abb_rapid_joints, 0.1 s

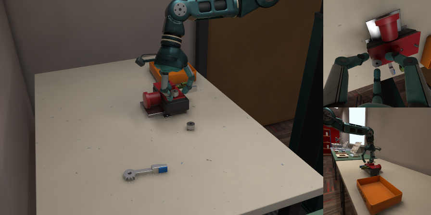R joints 4 19 69 24 -70 126, 505 -10 85, -13 -13 -98, -69 -70 18, 46, tips 0 -31 153, 27 16 153, -27 16 152. Torso joints 845. Base. Camera 782 850 535, -23 -84 -49, -96 28 -3
MoveAbsJ [4.4,19.2,68.9,23.8,-69.5,125.7], vmax, fine, tool0;
g_MoveTo 45.7;
Set_thumb [0.0,-30.9,152.5];
Set_index [27.0,15.6,152.7];
Set_middle [-27.2,15.7,152.3];
Set_torso [844.5];
Set_base [0.0,0.0,0.0];

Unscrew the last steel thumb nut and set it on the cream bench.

MoveAbsJ [3.5,18.2,70.2,17.7,-64.0,142.4], vmax, fine, tool0;
g_MoveTo 46.3;
Set_thumb [0.0,-31.3,151.7];
Set_index [26.7,15.8,152.7];
Set_middle [-27.1,16.0,152.4];
Set_base [0.1,0.0,0.0];
